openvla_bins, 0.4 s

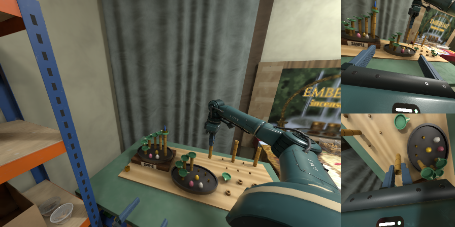R 228 160 630, 1 95 31, -59 26 -77, 17. L -70 321 368, 54 -33 78, 84 16 -51, 110. Base. Head -38 18. Camera 530, 0 -95 -31

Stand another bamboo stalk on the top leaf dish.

79 140 103 129 130 128 33 128 128 128 128 128 128 255 128 128 128 128 128
